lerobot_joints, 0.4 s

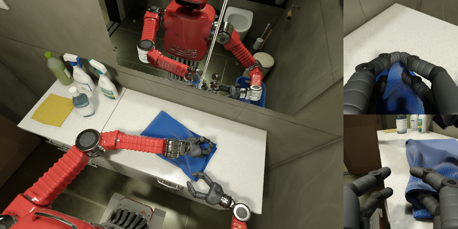R joints 1 53 19 112 -51 75 -153, 428 -293 54, 23 95 -19, 97 -25 -4, 27, tips 18 -22 147, 18 21 146, -18 21 147, -18 -21 147. L joints 99 -9 -88 70 -119 42 -53, 600 -325 94, 46 -69 -56, -83 -56 0, 0, tips 19 4 147, 18 -6 148, -18 -8 148, -18 8 148. Torso joints 313. Camera 257 -206 922, 48 11 -87, 32 -95 5
{"right_j1.pos": 0.8, "right_j2.pos": 52.9, "right_j3.pos": 19.1, "right_j4.pos": 111.9, "right_j5.pos": -50.6, "right_j6.pos": 74.9, "right_j7.pos": -153.0, "right_grip.pos": 22, "right_thumb_x.pos": 18.5, "right_thumb_y.pos": -21.8, "right_thumb_z.pos": 146.6, "right_index_x.pos": 18.4, "right_index_y.pos": 21.4, "right_index_z.pos": 146.4, "right_middle_x.pos": -18.4, "right_middle_y.pos": 21.1, "right_middle_z.pos": 146.8, "right_ring_x.pos": -18.4, "right_ring_y.pos": -20.8, "right_ring_z.pos": 146.6, "left_j1.pos": 99.3, "left_j2.pos": -9.5, "left_j3.pos": -88.2, "left_j4.pos": 70.2, "left_j5.pos": -119.3, "left_j6.pos": 41.9, "left_j7.pos": -53.4, "left_grip.pos": 0, "left_thumb_x.pos": 18.5, "left_thumb_y.pos": 3.5, "left_thumb_z.pos": 146.6, "left_index_x.pos": 18.4, "left_index_y.pos": -5.5, "left_index_z.pos": 148.2, "left_middle_x.pos": -18.4, "left_middle_y.pos": -7.9, "left_middle_z.pos": 147.6, "left_ring_x.pos": -18.4, "left_ring_y.pos": 7.6, "left_ring_z.pos": 147.7, "t1.pos": 313.3}

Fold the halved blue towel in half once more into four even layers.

{"right_j1.pos": 2.2, "right_j2.pos": 53.1, "right_j3.pos": 18.0, "right_j4.pos": 110.7, "right_j5.pos": -50.6, "right_j6.pos": 75.1, "right_j7.pos": -153.2, "right_grip.pos": 13, "right_thumb_x.pos": 18.5, "right_thumb_y.pos": -15.4, "right_thumb_z.pos": 146.7, "right_index_x.pos": 18.4, "right_index_y.pos": 16.1, "right_index_z.pos": 146.3, "right_middle_x.pos": -18.4, "right_middle_y.pos": 15.1, "right_middle_z.pos": 146.7, "right_ring_x.pos": -18.4, "right_ring_y.pos": -15.0, "right_ring_z.pos": 146.4, "left_j1.pos": 99.3, "left_j2.pos": -9.5, "left_j3.pos": -88.2, "left_j4.pos": 70.2, "left_j5.pos": -119.2, "left_j6.pos": 41.9, "left_j7.pos": -53.4, "left_grip.pos": 0, "left_thumb_x.pos": 18.5, "left_thumb_y.pos": -21.6, "left_thumb_z.pos": 130.5, "left_index_x.pos": 18.4, "left_index_y.pos": 34.2, "left_index_z.pos": 119.4, "left_middle_x.pos": -18.4, "left_middle_y.pos": 32.1, "left_middle_z.pos": 120.2, "left_ring_x.pos": -18.4, "left_ring_y.pos": -31.5, "left_ring_z.pos": 120.9, "t1.pos": 313.3}
